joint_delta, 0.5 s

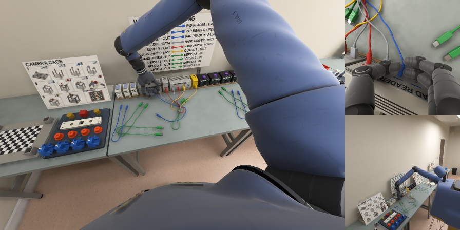R joints 111 4 -128 87 -72 23 66, 793 -18 38, -6 -27 -96, -19 95 -26, 3, tips 0 -14 158, 15 11 160, -15 12 160. Torso joints 606. Base. Head -12 52. Camera 131 -18 614, 60 -13 -79, -21 -98 0

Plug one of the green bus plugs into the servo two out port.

R508500506503493506502510t500495500i500505500m500505500 B500500500
